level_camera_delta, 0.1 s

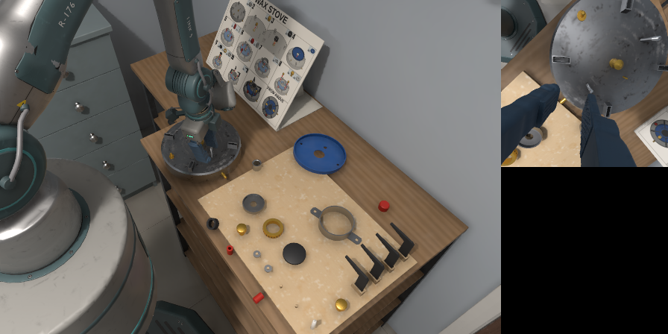R -109 779 691, 9 98 15, 37 -17 91, 35. Camera 893, 0 78 62, 100 1 0

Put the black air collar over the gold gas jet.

R505502477503484493500
